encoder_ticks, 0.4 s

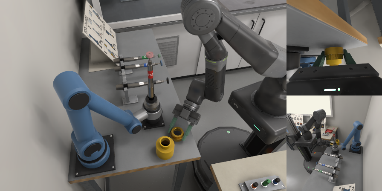R joints 23 65 125 -52 -61 -10, 480 -57 25, 69 45 -57, -55 83 0, 58. Torso joints 500. Camera 728 299 758, -20 -64 -75, -93 36 -6
2313,2787,3472,1460,1349,1939,58,500

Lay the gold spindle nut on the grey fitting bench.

2310,2804,3463,1465,1344,1934,73,500
